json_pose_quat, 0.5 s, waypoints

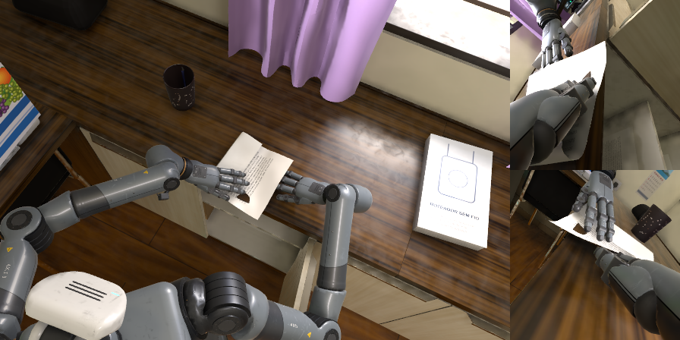R 311 -532 738, 14 10 -99, 77 62 17, 28, tips 58 103 74, 33 143 97, 6 153 102, -22 144 97. L 435 -295 731, 7 -18 -98, 38 91 -14, 31, tips 58 -103 74, 34 -146 93, 6 -157 97, -22 -144 97. Camera -48 -201 1883, 39 -19 -90, -33 -94 5
{"right": {"position": [0.311, -0.532, 0.738], "rotation": [0.039, 0.430, 0.899, 0.075], "gripper": 0.028, "thumb": [0.058, 0.103, 0.074], "index": [0.033, 0.143, 0.097], "middle": [0.006, 0.153, 0.102], "ring": [-0.022, 0.144, 0.097]}, "left": {"position": [0.435, -0.295, 0.731], "rotation": [0.051, 0.193, 0.977, -0.080], "gripper": 0.031, "thumb": [0.058, -0.103, 0.074], "index": [0.034, -0.146, 0.093], "middle": [0.006, -0.157, 0.097], "ring": [-0.022, -0.144, 0.097]}}

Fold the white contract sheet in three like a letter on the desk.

{"right": {"position": [0.312, -0.533, 0.737], "index": [0.034, 0.142, 0.098], "middle": [0.006, 0.152, 0.102], "ring": [-0.022, 0.144, 0.098]}, "left": {"position": [0.435, -0.295, 0.725], "rotation": [0.054, 0.196, 0.977, -0.061], "gripper": 0.015, "thumb": [0.058, -0.103, 0.073], "index": [0.033, -0.139, 0.101], "middle": [0.006, -0.147, 0.108]}}
